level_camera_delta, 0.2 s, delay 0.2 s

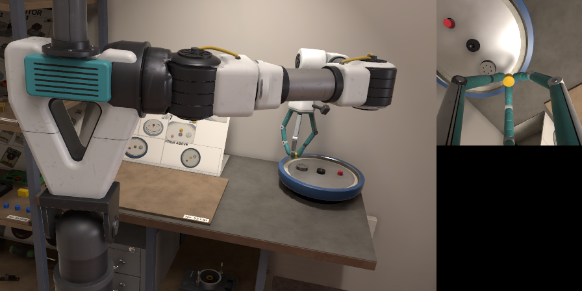R 283 508 1217, -1 100 0, -97 -1 -23, 16, tips 0 -15 199, 12 7 199, -13 6 200. Base. Camera 633, 3 38 92, 100 -8 0

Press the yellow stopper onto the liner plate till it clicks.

R592501512500500499485t500508498i491494497m509493496 B500500500
